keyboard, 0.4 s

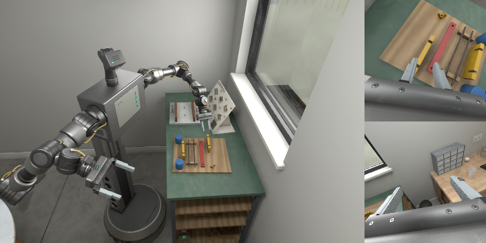R -204 673 498, 93 31 -20, -21 1 -98, 110. L 182 1093 1287, 17 79 -59, -96 0 -29, 36. Base. Camera 1229, 0 62 78, 100 0 0

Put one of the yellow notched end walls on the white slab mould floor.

L> d15 f29 s31 e13
